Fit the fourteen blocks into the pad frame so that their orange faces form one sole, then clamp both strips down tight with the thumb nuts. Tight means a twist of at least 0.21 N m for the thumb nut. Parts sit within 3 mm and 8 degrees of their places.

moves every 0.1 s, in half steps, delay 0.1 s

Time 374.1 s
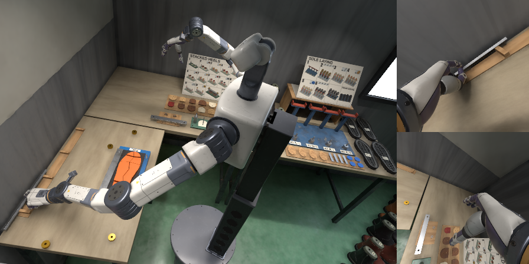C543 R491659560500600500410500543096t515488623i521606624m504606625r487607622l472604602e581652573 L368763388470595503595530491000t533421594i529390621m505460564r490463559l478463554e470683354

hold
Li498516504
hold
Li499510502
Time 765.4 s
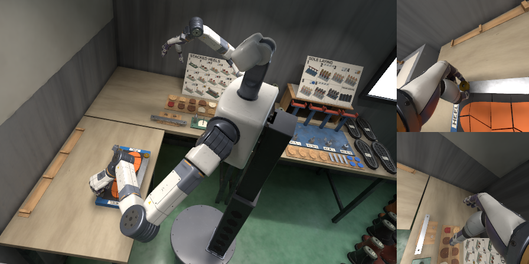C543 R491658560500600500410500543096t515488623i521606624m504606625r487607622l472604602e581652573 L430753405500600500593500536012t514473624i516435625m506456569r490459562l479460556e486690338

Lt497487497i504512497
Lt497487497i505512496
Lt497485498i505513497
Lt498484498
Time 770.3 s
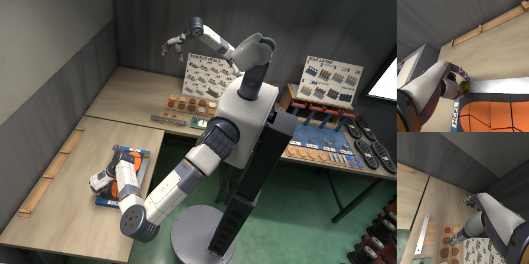C543 R491658560500600500410500543096t515488623i521606624m504606625r487607622l472604602e581652573 L430753405500600500593500536006t497469625i532439625m506456569r490459562l479460556e486690338

Lt507507500i494493500
Lt514508500i487492500
Lt515507500i485494500
Lt510501499i490500499
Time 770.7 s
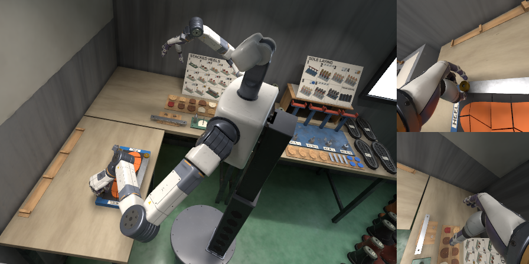C543 R491658560500600500410500543096t515488623i521606624m504606625r487607622l472604602e581652573 L430753405500600500593500536019t510476625i520430626m506456569r490459562l479460556e486690338

Lt505493498i496507498
Lt502487498i500513498
Lt501486498i501513498
L500500500t498487498i502512498
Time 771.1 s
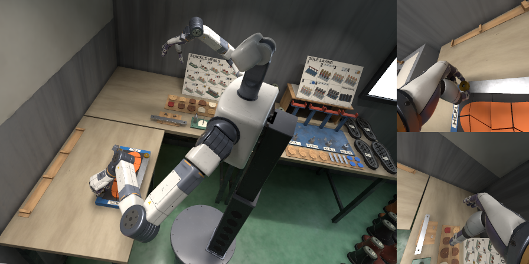C543 R491658560500600500410500543096t515488623i521606624m504606625r487607622l472604602e581652573 L430753405500600500593500535014t514474624i515434625m506456569r490459562l479460556e486690338

Li503512497
Lt497487497i504512497
Lt496486497i504513496
Lt496485497i504514496
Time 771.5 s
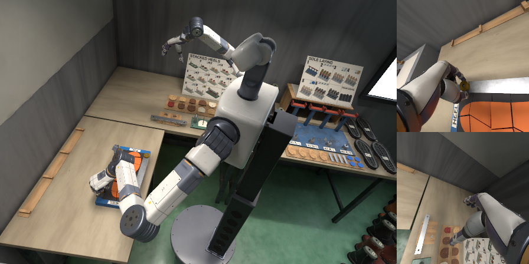C543 R491658560500600500410500543096t515488623i521606624m504606625r487607622l472604602e581652573 L430753405500600500593500536013t510473625i520435625m506456569r490459562l479460556e486690338

Lt497484497i504514496
Lt498483498i502514497
Li500514497
Lt502484498
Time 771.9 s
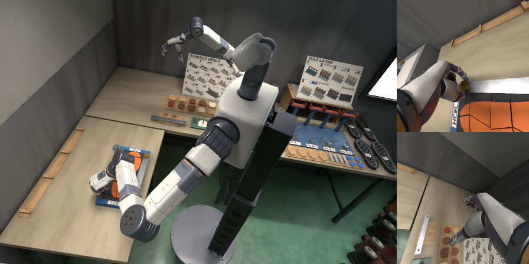C543 R491658560500600500410500543096t515488623i521606624m504606625r487607622l472604602e581652573 L430753405500600500593500536006t502469625i527439625m506456569r490459562l479460556e486690339

Lt496498500i504500500
Lt495501500i505497500
Lt497503500i503496500
Lt504506499i497493499
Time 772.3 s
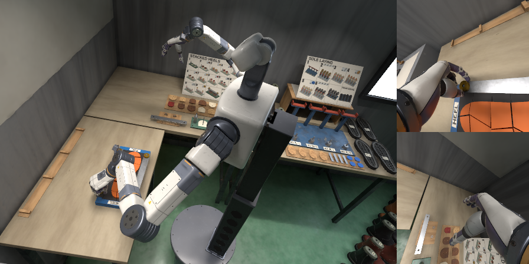C543 R491658560500600500410500543096t515488623i521606624m504606625r487607622l472604602e581652573 L430753405500600500593500536006t497469625i532438626m506456569r490459562l479460556e486690338

Lt511508500i489492500
Lt515508499i485493500
Lt512504499i488498500
Lt507497499i494504499
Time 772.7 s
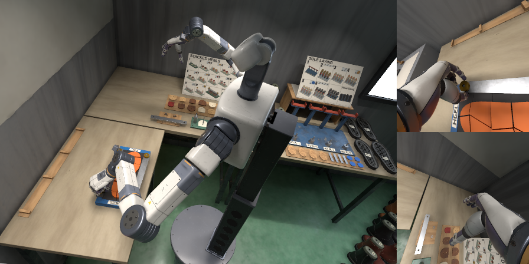C543 R491658560500600500410500543096t515488623i521606624m504606625r487607622l472604602e581652573 L430753405500600500593500536019t512477624i517430625m506456569r490459562l479460556e486690338

Lt503489498i499511498
Lt502486498i501514498
Lt499488498i502513498
Lt498488498i503512497
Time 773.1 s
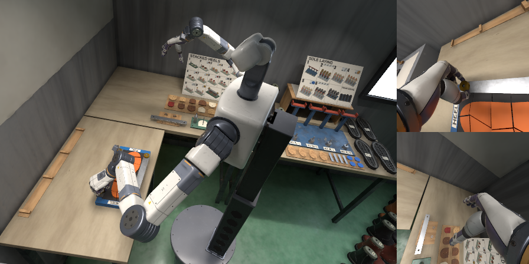C543 R491658560500600500410500543096t515488623i521606624m504606625r487607622l472604602e581652573 L430753405500600500593500536013t514473624i515434626m506456569r490459562l479460556e486690338

Lt497488497i504512496
Lt497487497i504513496
Lt497486497i504513496
Lt498485498i504513497
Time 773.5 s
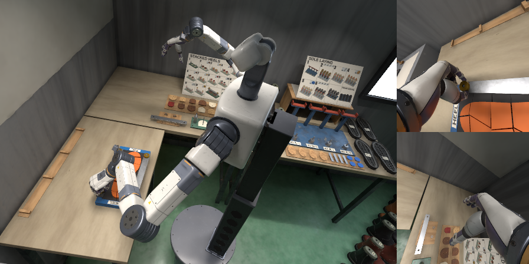C543 R491658560500600500410500543096t515488623i521606624m504606625r487607622l472604602e581652573 L430753405500600500593500536012t509472624i520435625m506456569r490459562l479460556e486690338

Lt499484498i503514497
Lt500484499i501514497
Lt502485498
Lt497499500i503501500
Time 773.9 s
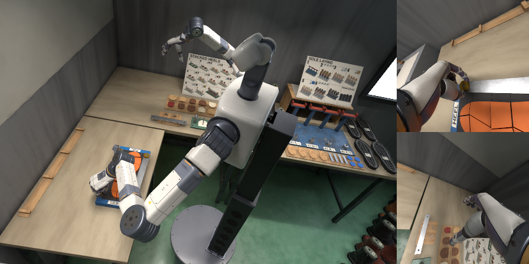C543 R491658560500600500410500543096t515488623i521606624m504606625r487607622l472604602e581652573 L430753405500600500593500536003t500466624i528441625m506456569r490459562l479460556e486690338

Lt496502500i504497500
Lt496503500i504496500
Lt501505500i499494500
Lt508507500i492493500
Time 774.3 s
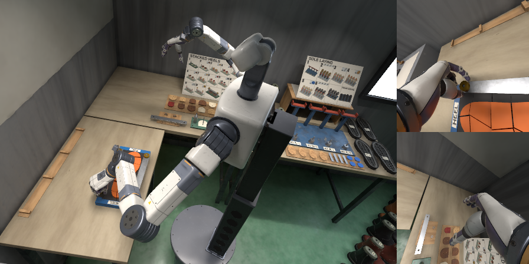C543 R491658560500600500410500543096t515488623i521606624m504606625r487607622l472604602e581652573 L430753405500600500593500536008t497470624i532437625m506456569r490459562l479460556e486690338

Lt515508500i486493500
Lt515506500i486495500
Lt510500499i492501499
Lt504492498i497508498
